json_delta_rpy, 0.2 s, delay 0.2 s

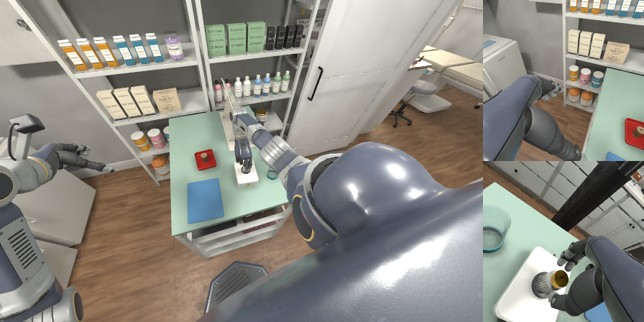R 485 -361 110, 0 0 -100, -91 41 0, 42, tips 15 18 124, 24 76 126, 6 75 125, -10 40 66, -21 39 59. L 560 114 411, 24 -54 -81, -93 -35 -4, 96, tips 15 12 123, 21 -106 124, 4 -106 125, -13 -107 122, -28 -104 102. Base. Head -36 52. Camera 96 -44 760, 50 -37 -79, -59 -81 0

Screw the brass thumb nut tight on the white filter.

{"right": {"position": {"x": -0.1, "y": -0.3, "z": -0.2}, "grip": 0.33, "thumb": {"thumb_x": -0.1, "thumb_y": 5.0, "thumb_z": 0.0}, "index": {"index_x": 0.0, "index_y": -4.8, "index_z": 0.0}, "middle": {"middle_x": 0.0, "middle_y": -4.6, "middle_z": 0.1}}}
